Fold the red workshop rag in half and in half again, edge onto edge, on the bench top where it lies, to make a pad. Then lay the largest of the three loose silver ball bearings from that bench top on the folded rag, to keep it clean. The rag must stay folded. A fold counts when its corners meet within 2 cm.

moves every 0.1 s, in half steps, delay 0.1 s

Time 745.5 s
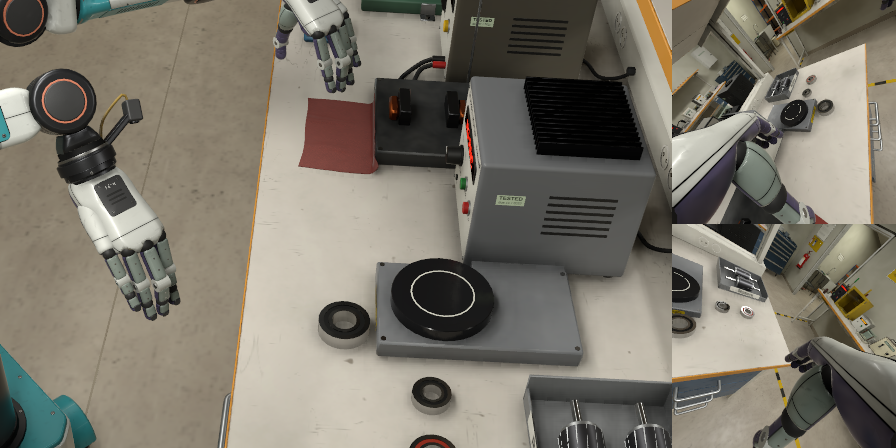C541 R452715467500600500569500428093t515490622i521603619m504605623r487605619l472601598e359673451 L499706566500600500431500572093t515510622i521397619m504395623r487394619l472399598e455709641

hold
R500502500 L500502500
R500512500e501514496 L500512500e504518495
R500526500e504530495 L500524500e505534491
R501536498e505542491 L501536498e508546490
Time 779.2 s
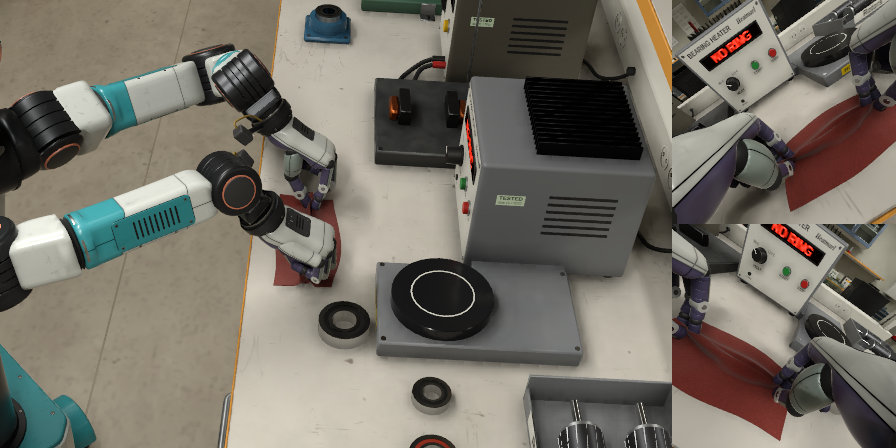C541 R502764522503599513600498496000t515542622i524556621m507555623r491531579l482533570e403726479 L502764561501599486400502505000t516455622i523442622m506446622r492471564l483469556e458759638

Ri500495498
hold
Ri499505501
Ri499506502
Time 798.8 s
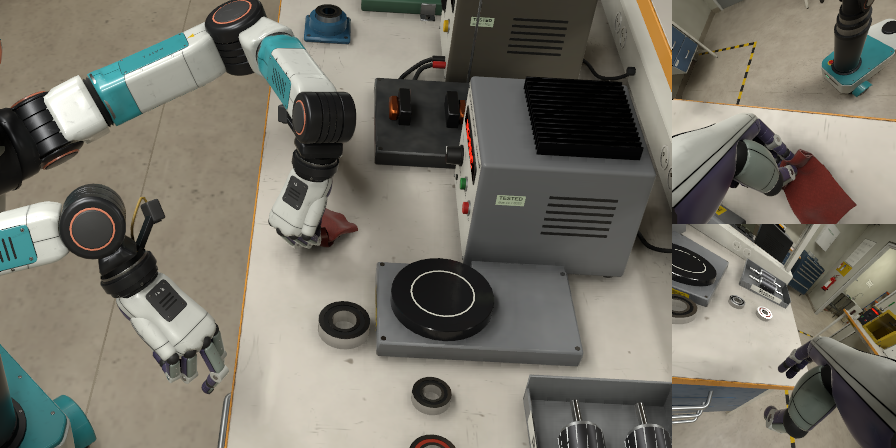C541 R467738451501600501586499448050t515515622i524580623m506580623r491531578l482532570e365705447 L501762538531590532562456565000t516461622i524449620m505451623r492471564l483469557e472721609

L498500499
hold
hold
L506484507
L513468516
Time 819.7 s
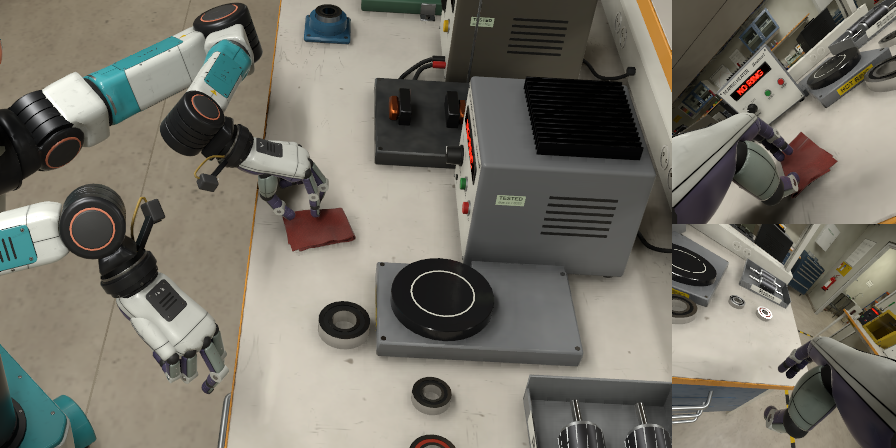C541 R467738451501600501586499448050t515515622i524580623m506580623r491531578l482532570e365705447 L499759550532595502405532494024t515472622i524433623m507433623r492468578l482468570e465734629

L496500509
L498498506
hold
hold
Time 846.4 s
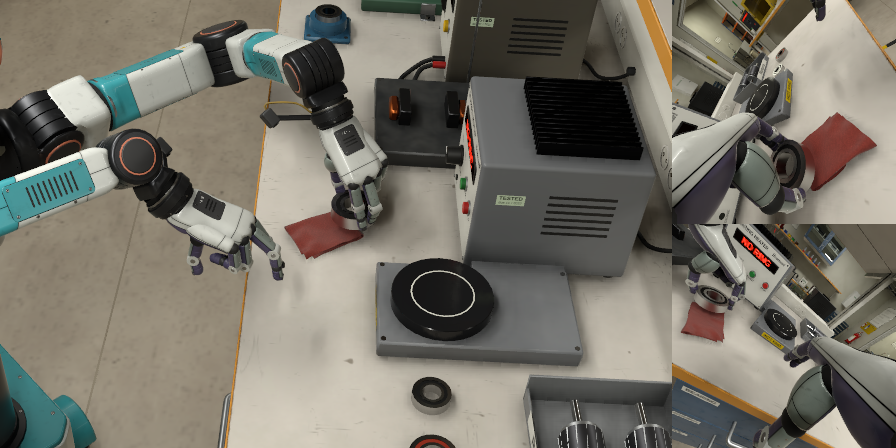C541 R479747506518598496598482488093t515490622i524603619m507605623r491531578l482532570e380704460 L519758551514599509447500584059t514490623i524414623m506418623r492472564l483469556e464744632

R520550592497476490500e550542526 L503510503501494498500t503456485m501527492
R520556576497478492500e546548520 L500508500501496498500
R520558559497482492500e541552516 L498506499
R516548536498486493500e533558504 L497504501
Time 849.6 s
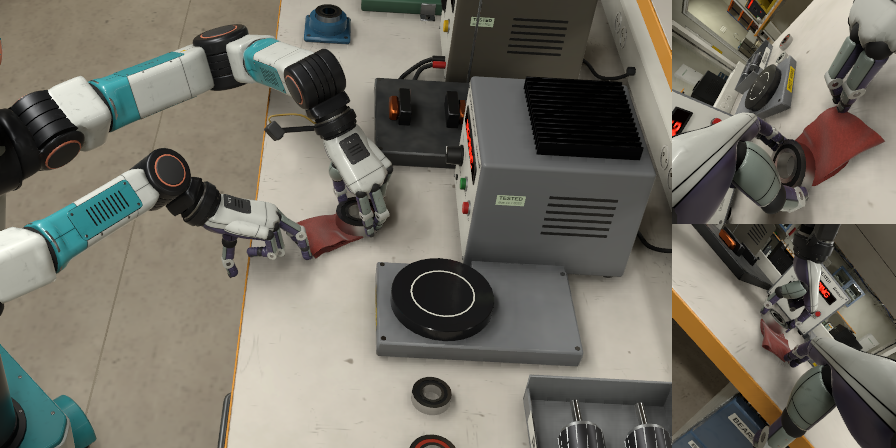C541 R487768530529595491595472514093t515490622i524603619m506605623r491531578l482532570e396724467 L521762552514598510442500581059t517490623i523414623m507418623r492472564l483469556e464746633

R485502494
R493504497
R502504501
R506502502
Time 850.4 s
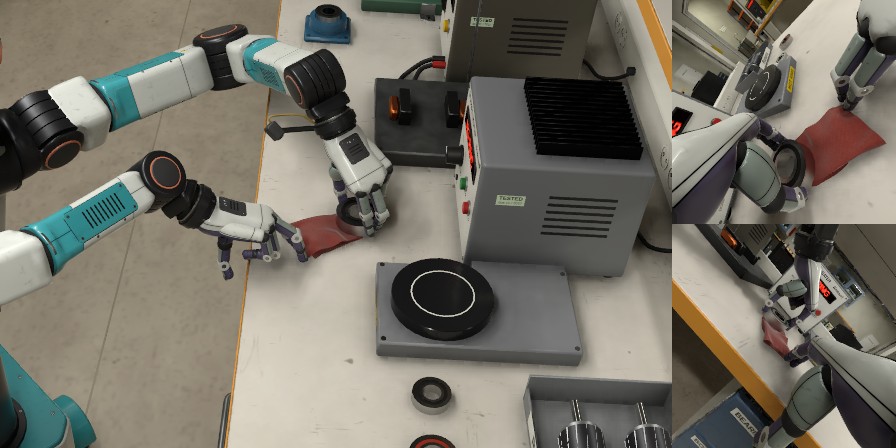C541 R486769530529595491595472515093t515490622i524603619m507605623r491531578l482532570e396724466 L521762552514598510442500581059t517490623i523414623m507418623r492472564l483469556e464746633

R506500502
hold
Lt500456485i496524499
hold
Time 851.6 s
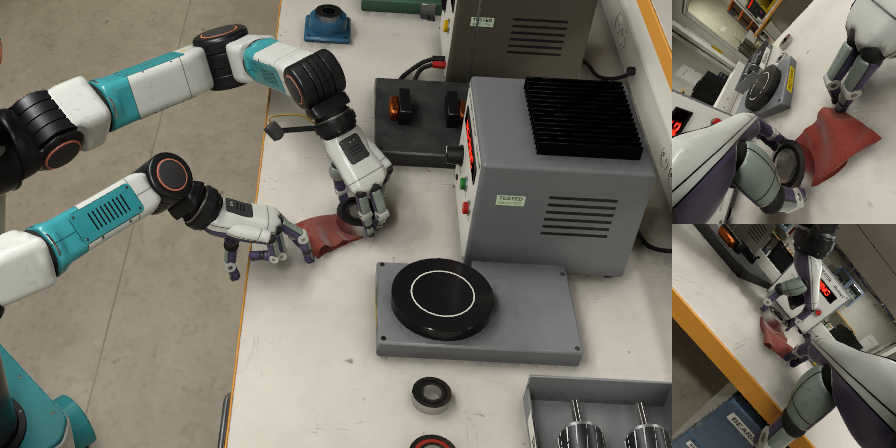C541 R488769530529595491595472515093t515490622i524604619m506605623r491531578l482532570e396725467 L521762552514598510441500581059t515490623i524414623m507418623r492472564l483469556e464746633

hold
hold
hold
L498490499501500498500
L496482499501500496500
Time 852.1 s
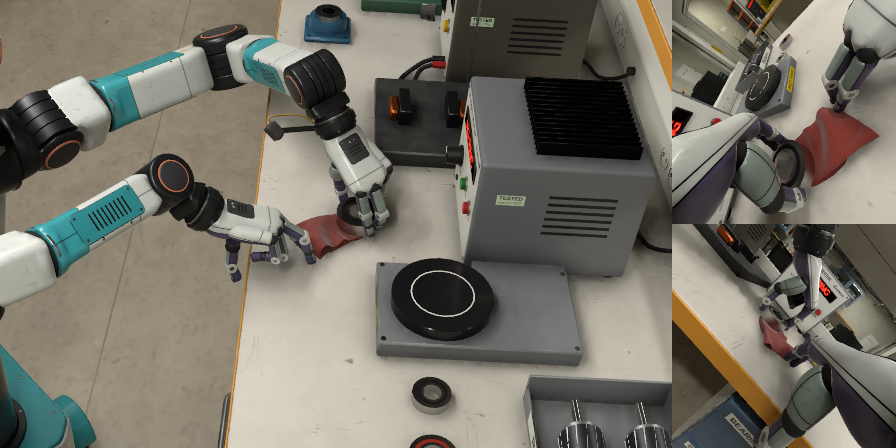C541 R489769529529595491595472515093t515490622i524604619m506605623r491531578l482532570e397725467 L521762552514598510441500581059t515490623i524414623m507418623r492472564l483469556e464746633

L490474494505500493500
Ri499499500 L482474486508500490500
L470476478510500487500
L461482472510500487500
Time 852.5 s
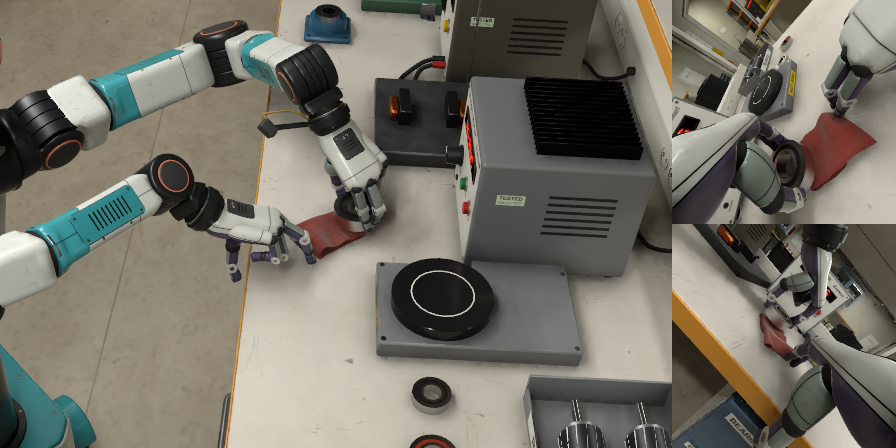C541 R489769529529595491595472514093t515490622i524604619m506605623r491531578l482532570e397725467 L519758551519597514441500581059t515490623i524414623m507418623r492472564l483469556e464743632

Ri500498500 L460490470509500488500t503457485
Ri500497501m499500501 L466496472505500491500
Ri500495501 L475500482
Ri500494502 L485502490
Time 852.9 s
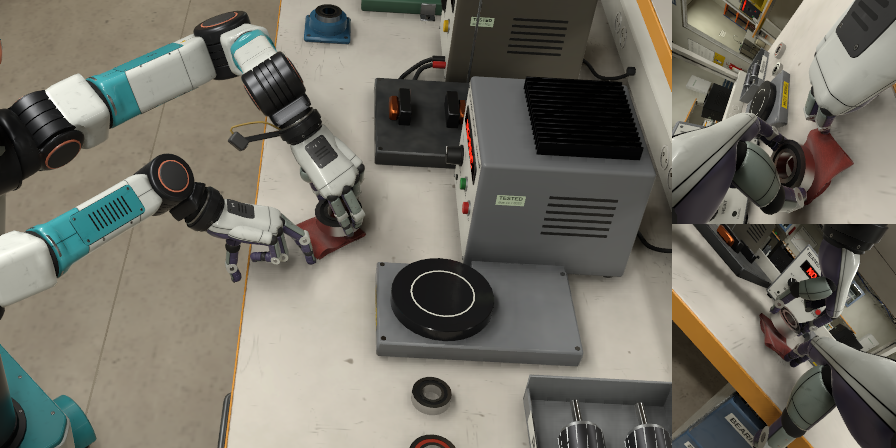C541 R489769529529595491595472514093t515490622i523603619m506605623r491531578l482532570e397725467 L512756545527594520441500581059t515490623i524414623m507418623r492472564l483469556e465738630

R500500500i500493502m500499500
Ri500493502 L496498499
Ri500492502
Ri500492502
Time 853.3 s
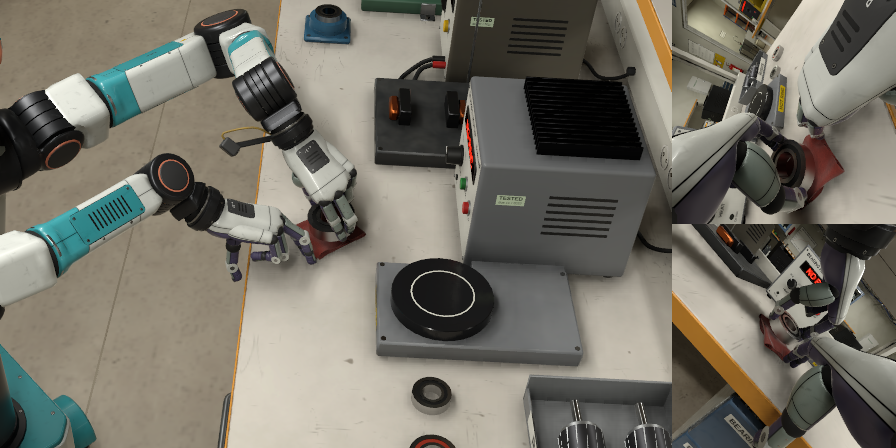C541 R489769529530595492595472514093t515490622i523600620m506605623r491531578l482532570e397725467 L510757543527594520441500581059t516490623i524414623m507418623r492472564l483469556e465737630

Ri500491502
hold
Ri500491502
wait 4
Ri501493501
L500496500501500498500
hold
hold
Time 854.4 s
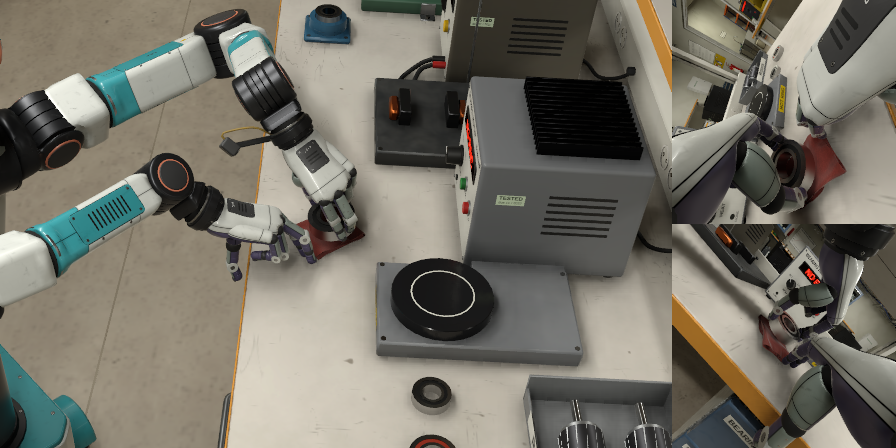C541 R489768529530595492595471514093t515490622i524596621m506605623r491531578l482532570e396725467 L510757543528594520441500581059t516490623i524414623m507418623r492472564l483469556e465737630

Ri500493501
hold
Ri500492502
Ri500493501
hold
Ri500494501
Ri500492502
hold
Ri500494501
hold
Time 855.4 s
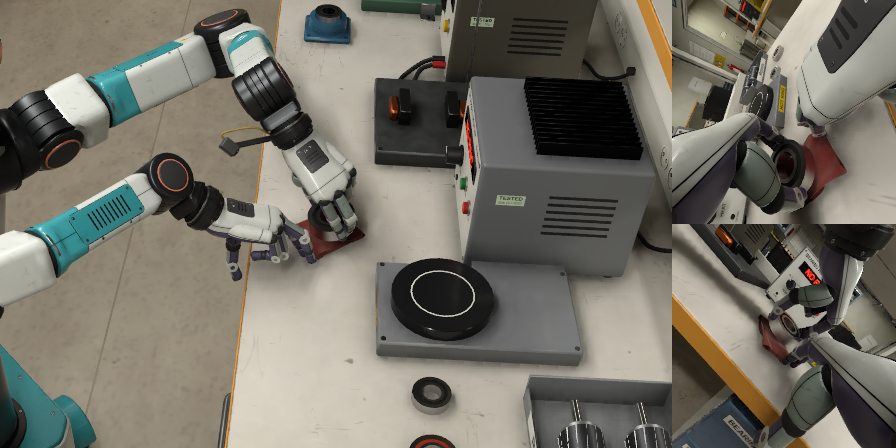C541 R489768529530595492595471514093t515490622i524595621m506605623r491531578l482532570e396725467 L510756543528594520441500581059t516490623i524414623m507418623r492472564l483469556e465737630

hold
Ri500495501
hold
Ri499495501
hold
L497498501495500507500
Ri500495501 L497500501489500517500
L499502502482500523500
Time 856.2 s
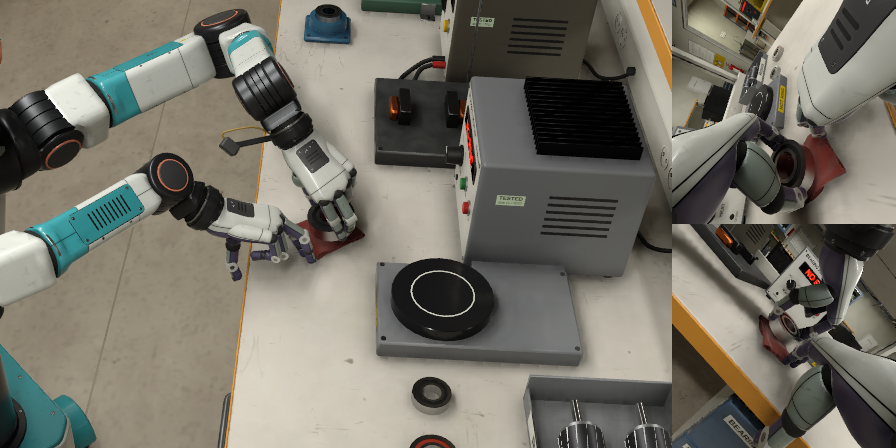C541 R489768529530595492595471514093t515490622i523596621m506605623r491531578l482532570e396725467 L509757543526595519441500581059t516490623i524414623m507418623r492472564l483469556e465738630

L499506502482500525500
L499506502482500525500
L501506503482500523500
R498504499495500502500 L501506503486500518500
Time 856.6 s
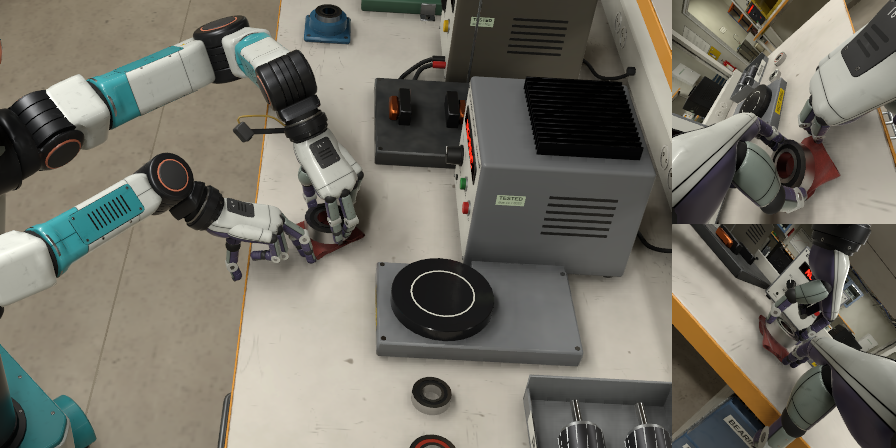C541 R489768529530595492595471514093t515490622i523596621m506605623r491531578l482532570e396725467 L509758543508599506441500581059t516490623i524414623m507418623r492472564l483469556e464742631

R498504499491500501500 L500508500
R500504500491500501500 L500504500
R501504498493500502500
R504504495i500496501
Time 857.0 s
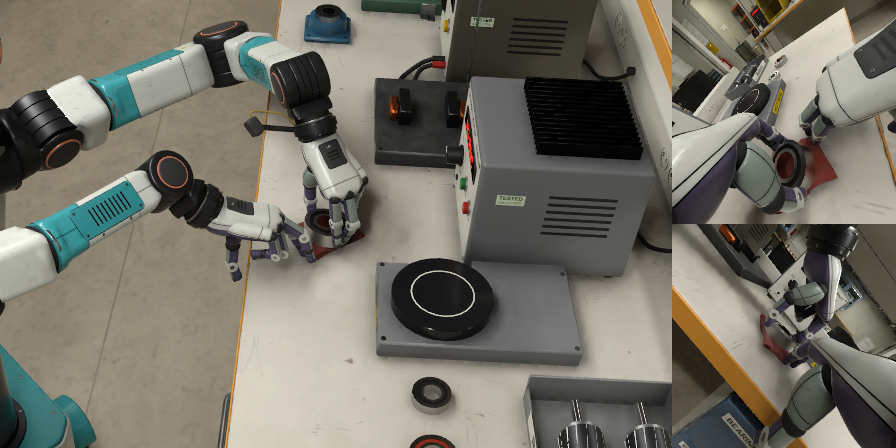C541 R489768529531594488594471516093t515490622i523596621m506605623r491531578l482532570e397724468 L509760543500600500442500581059t516490623i524414623m507418623r492472564l483469556e464744632

R505506493
R505506491
R505506491
R505506493i500497500
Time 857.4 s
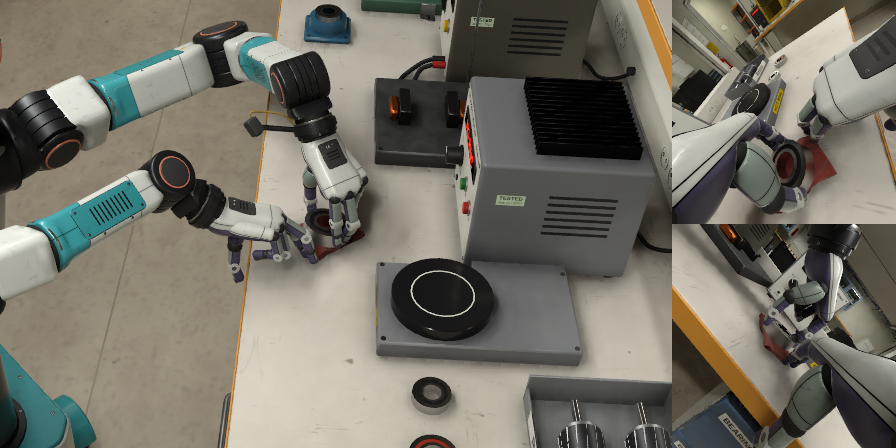C541 R490768529531594487594471516093t515490622i523596621m506605623r491531578l482532570e397723468 L509760543500600500441500581059t516490623i524414623m507418623r492472564l483469556e464744632

hold
hold
R501504498i500496501
hold
Ri500494502
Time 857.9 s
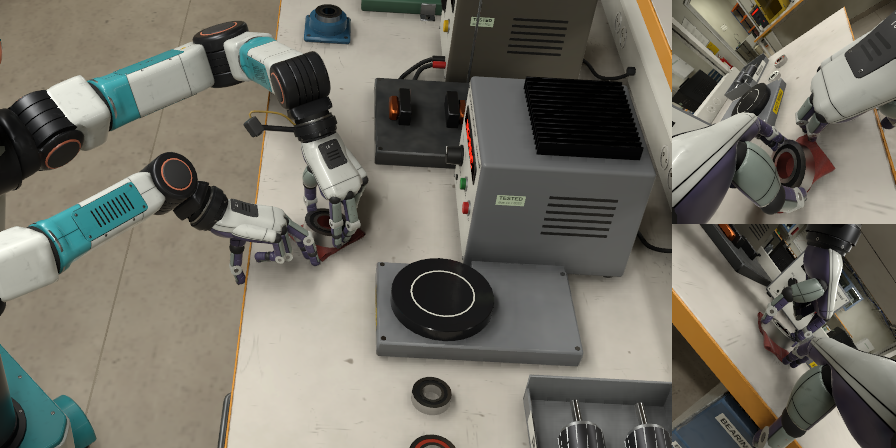C541 R491768528531594487594472516093t515490622i523596621m506605623r491531578l482532570e397724468 L509760543500600500441500581059t516490623i524414623m507418623r492472564l483469556e464744632

Ri500495501
hold
R499502497501500503500i500496500 L500494500
R499496497505500504500i500497500 L500486500501500498500
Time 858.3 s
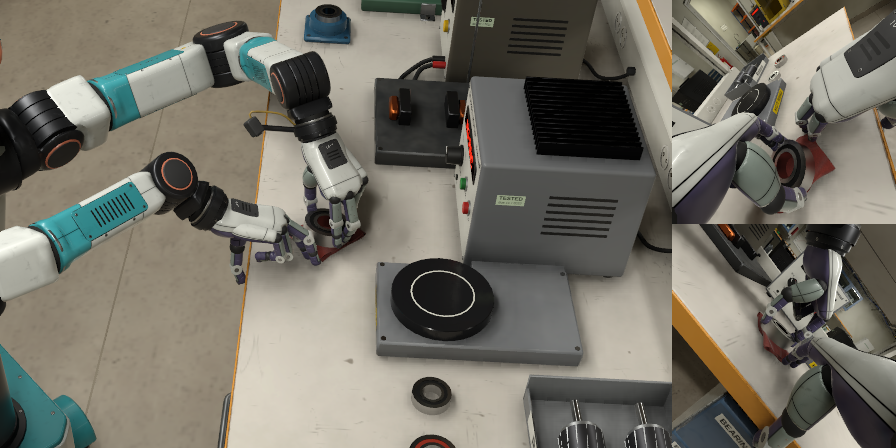C541 R491768528531594487594472516093t515490622i523596621m506605623r491531578l482532570e397724468 L509760543500600500441500581059t516490623i524414623m507418623r492472564l483469556e464744632

R494492498507500503500i500497501 L505480504504500495500
R484490498i500497501 L512480513505500491500t502457485i497524499m499527492
R472492500i500503500 L520486521508500490500
R466496506i500509498 L529492526509500488500
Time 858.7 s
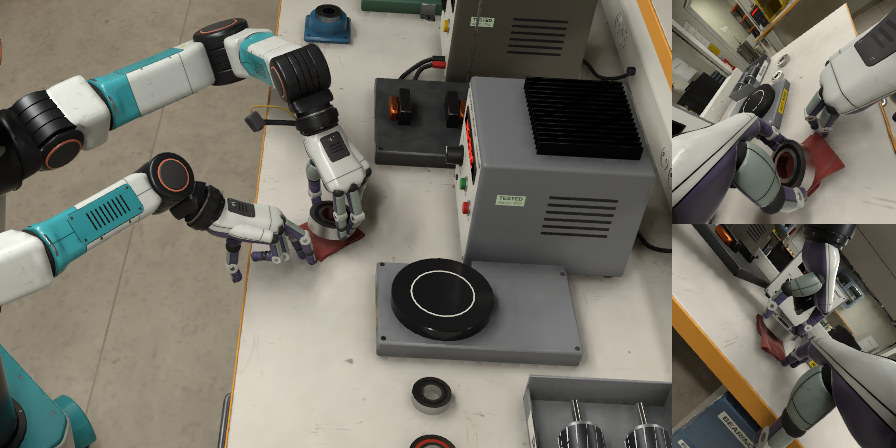C541 R488767527529595490595472516093t515490622i523592622m506605623r491531578l482532570e396724466 L511757545504600503442500581059t516490623i524414623m506418623r492472564l483469556e464743632

R467502509i500510497 L532498527509500488500
R472504511 L530506527509500488500
R481504510 L526512523506500490500
R489504506 L516514515
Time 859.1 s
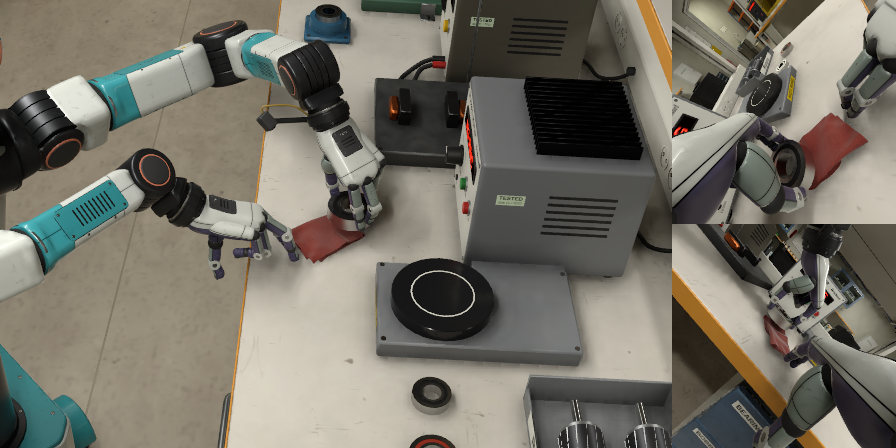C541 R482768529530595490595472516093t515490622i523603619m506605623r491531578l482532570e394722464 L518758551513599510442500581059t516490623i524414623m505418623r492472564l483469556e464744632

R496502505i500501500 L508514507
L503512503
L500508500
R498500499
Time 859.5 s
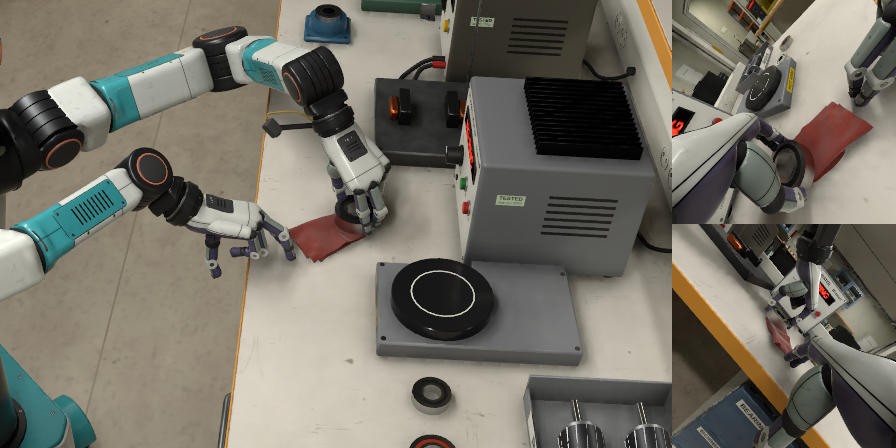C541 R481768530529595490595472516093t515490622i524604619m506605623r491531578l482532570e394722464 L520762553514599510442500581059t516490623i524414623m505418623r492472564l483469556e463747633

L498500499
hold
hold
hold
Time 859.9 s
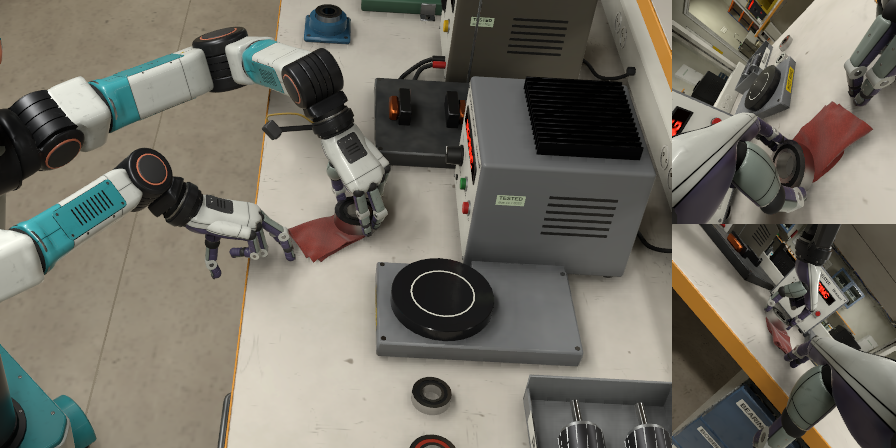C541 R481768530529595490595472516093t515490622i524604619m506605623r491531578l482532570e394722464 L520762553514599510442500581059t515490623i524414623m505418624r492472564l483469556e463747633

R501500509
R502502518
R505502521
R507500516
R505496508
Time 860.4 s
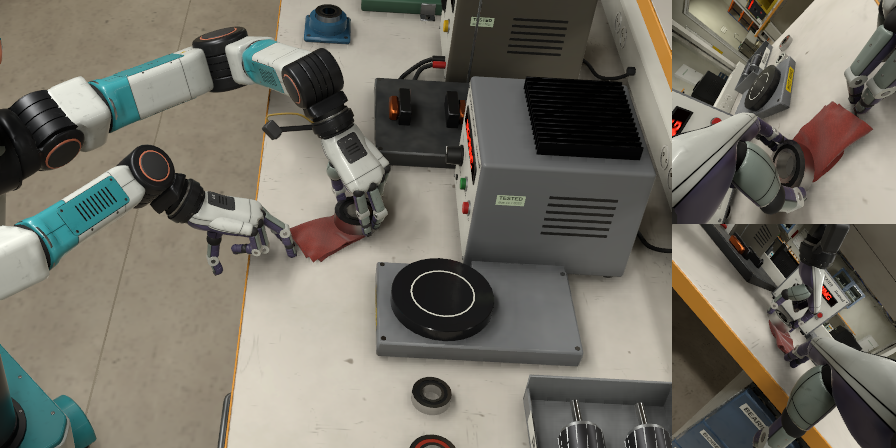C541 R482769533529595490595472515093t515490622i524604619m506605623r491531578l482532570e395723467 L520762553514599510442500581059t515490623i524414623m505418624r492472564l483469556e463747633

R504494506 Lt501457485
R505486504
R505482504
R506486500
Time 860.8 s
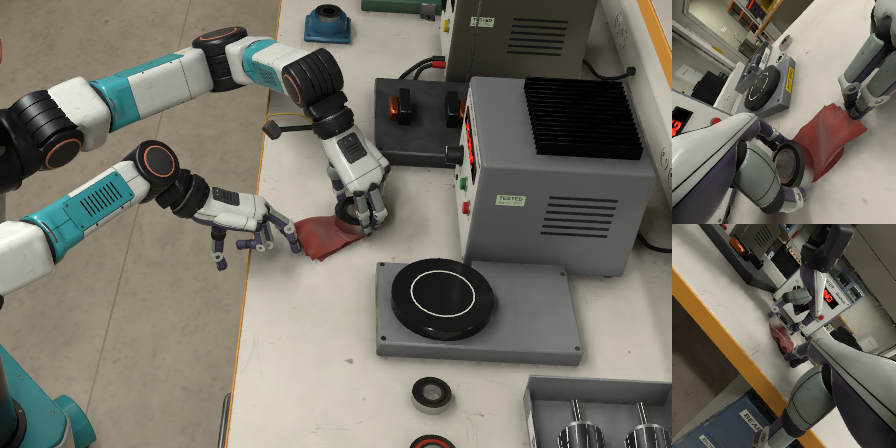C541 R483768534529595490595472516093t515490622i524604619m506605623r491531578l482532570e396722468 L520762553514599510442500581059t514489623i524414623m505418624r492472564l483469556e463747633

R510492497
R511496494
R508500495
hold
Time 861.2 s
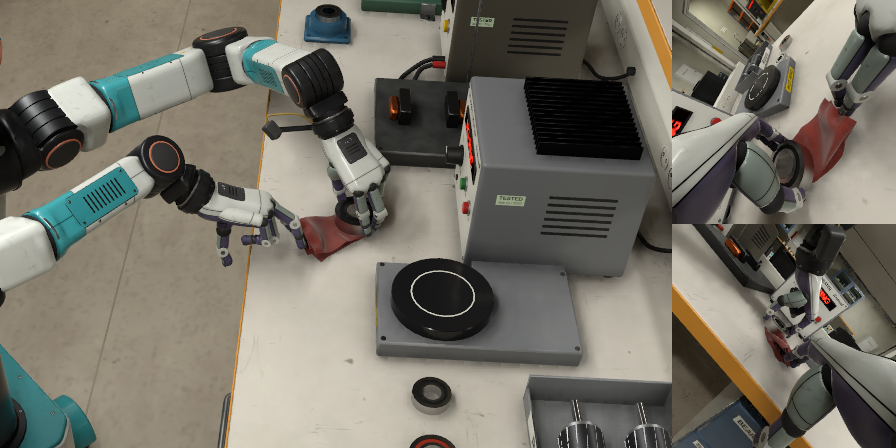C541 R485766534529595490595472516093t515490622i524604619m506605623r491531578l482532570e397722469 L520762553514599510442500581059t514489623i524414623m505418624r492472564l483469556e463747633

R501500498
hold
hold
hold
hold
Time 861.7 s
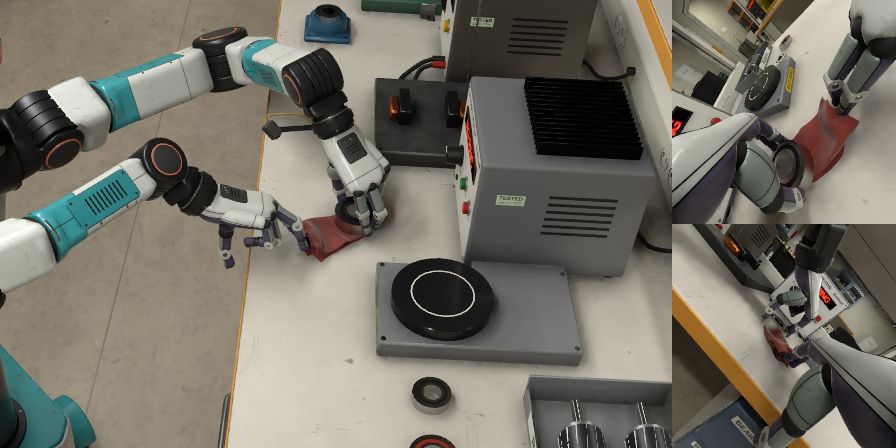C541 R486766533529595490595472516093t515490622i524604619m506605623r491531578l482532570e397722469 L520762553514599510442500581059t514489623i524414623m505418624r492472564l483469556e463747633

R500498500512500502500
R503498499525500508500
R503498497533500509500
R503498499536498507500
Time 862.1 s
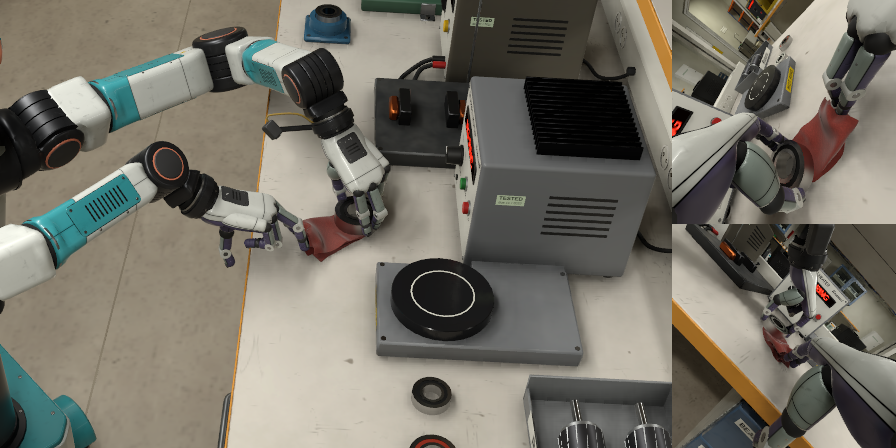C541 R486766534527596499596474513093t515490622i524604619m506605623r491531578l482532570e396724467 L520762553514599510442500581059t514489623i524414623m505418624r492472564l483469556e463748633

R503498499536498507500 Lt504457485m501528492
R503498499537500510500e492526477
R503498499537500510500e489518479
R503498497538498508500
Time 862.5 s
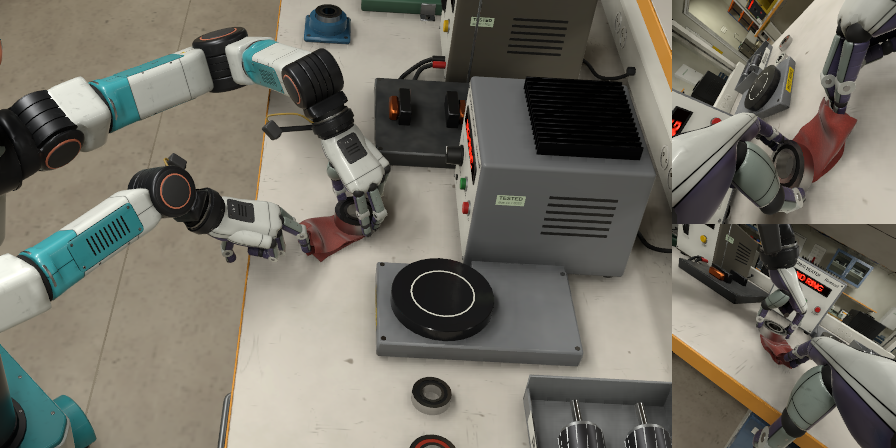C541 R487766534520595525597477507093t515490622i524604619m506605623r491531578l482532570e395731461 L520762553514599510442500581059t514489623i524414623m506417624r492472564l483469556e463748633

R503498497536498507500e494530483
R503500499531500508500e492520486
R500498500524500505500e497510492
R500500500516500504500
